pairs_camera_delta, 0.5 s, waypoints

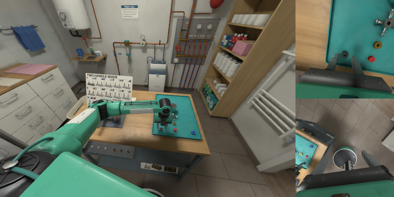R 522 175 297, 0 76 65, 57 53 -62, 110. L 99 201 700, 0 76 65, 100 6 -6, 44. Base. Camera 1469, 0 -76 -65

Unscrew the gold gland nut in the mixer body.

R: rotation rx=+0.0 ry=+0.0 rz=+0.0 | L: position x=-45 y=-63 z=-41 rotation rx=-0.1 ry=-0.1 rz=+0.1 | base forward=+0 left=+0 turn_left=+0.0
